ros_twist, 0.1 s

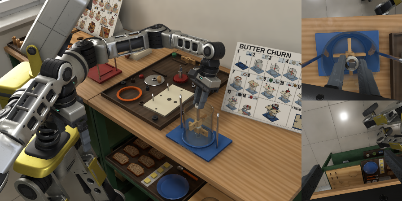R 249 -198 332, 0 0 -100, -91 41 0, 110. L 489 242 180, -19 -22 -96, -75 66 0, 22. Base. Camera 756 -806 970, -33 75 -58, 93 35 -7

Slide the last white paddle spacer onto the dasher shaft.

right_twist: {linear: {x: 0.000, y: 0.000, z: 0.000}, angular: {x: 0.00, y: 0.00, z: 0.00}}
right_gripper: {position: 0.110}
left_twist: {linear: {x: 0.008, y: 0.001, z: -0.022}, angular: {x: 0.00, y: 0.00, z: 0.00}}
left_gripper: {position: 0.000}
cmd_vel: {linear: {x: 0.000, y: 0.000}, angular: {z: 0.00}}
